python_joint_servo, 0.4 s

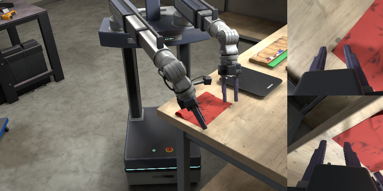R joints -19 164 194 23 -83 105, 766 167 925, -1 40 -92, -100 -4 -1, 32. L joints 14 41 56 5 -67 -13, 629 294 925, 40 2 -92, 4 -100 0, 32. Torso joints 654. Camera 1640 33 1633, -83 -6 -55, -2 100 -8
right.servo_j([-0.324, 0.164, 0.194, 0.397, -1.452, 1.829])
right.gripper.move(0.032)
left.servo_j([0.242, 0.041, 0.056, 0.087, -1.164, -0.224])
left.gripper.move(0.032)
torso.move(0.654)

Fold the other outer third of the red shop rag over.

right.servo_j([-0.358, 0.168, 0.197, 0.281, -1.473, 1.873])
left.servo_j([0.231, 0.055, 0.070, 0.050, -1.280, -0.201])
